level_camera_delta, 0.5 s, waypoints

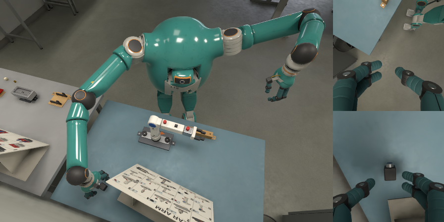R -330 903 141, 1 100 0, 51 0 86, 50, tips 0 -34 145, 12 33 147, -12 33 147. L 466 665 495, -1 100 0, -22 -1 98, 24, tips 0 21 145, 12 -20 147, -12 -20 146. Base. Camera 967, -1 85 52, 100 1 0

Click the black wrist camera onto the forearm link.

R500542503499501501501t500500500i500500500m500500500 L500500500500500500501t500500500i500500500m500499500 B500500500
